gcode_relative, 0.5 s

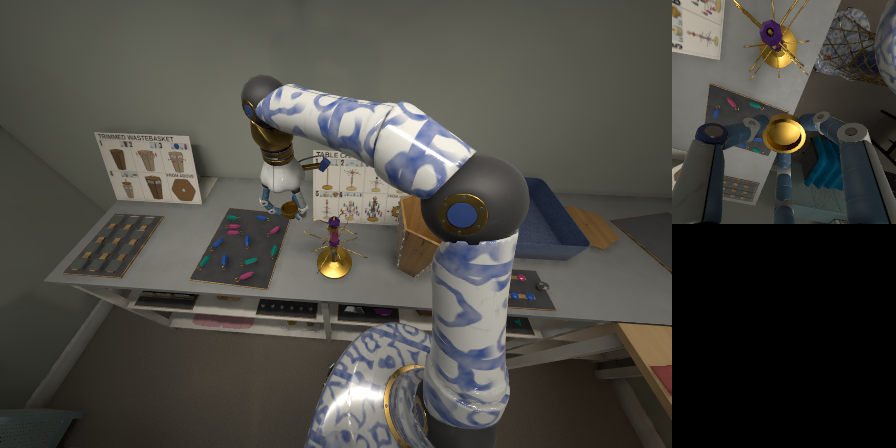R 322 408 1192, 0 0 -100, -100 -8 0, 41, tips 0 -28 146, 25 13 146, -25 14 146. Base. Head 20 52. Camera 11 176 1607, 58 21 -79, 34 -94 0

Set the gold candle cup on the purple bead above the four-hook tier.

G91 G1 X5.6 Y-6.4 Z-9.4 A0.0 B0.0 C3.0 S25.9
